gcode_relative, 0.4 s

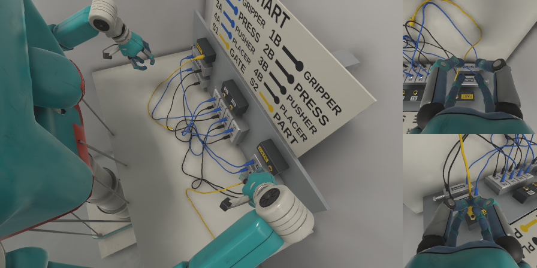R 464 -272 230, 27 41 -87, 71 53 47, 7, tips 0 -6 121, 8 0 121, 0 14 123, -14 0 123. L 334 280 201, 43 0 -90, -64 71 -31, 30, tips 0 22 123, 22 0 123, 0 -22 123, -22 0 123. Base. Camera 237 -331 764, 26 40 -88, 91 -40 9

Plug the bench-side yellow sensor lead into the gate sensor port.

T1 G91 G1 X4.9 Y7.6 Z-3.1 A-0.5 B2.0 C2.9 S0.0
T2 G91 G1 X0.0 Y0.0 Z0.0 A0.0 B0.0 C0.0 S30.3
